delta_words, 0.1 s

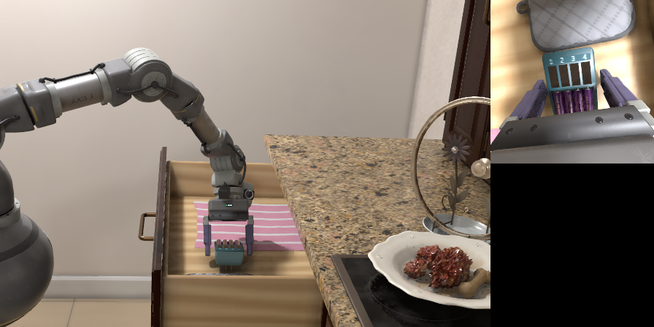R 5 752 1484, 7 86 -50, -99 2 -11, 90. Camera 785, 2 33 94, 100 -6 0

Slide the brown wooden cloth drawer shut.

R up 1 away 1 tipaway 0
